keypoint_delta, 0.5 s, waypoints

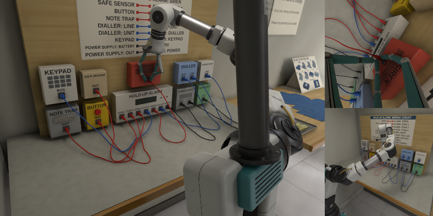R -49 277 1006, -16 95 25, -50 -30 81, 15, tips 0 -19 167, 11 8 201, -8 -2 199. Base. Camera 495, 2 39 92, 100 -5 0

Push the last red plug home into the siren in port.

R503502495494496510507504488t500500500i492501498m507499498 B500500500
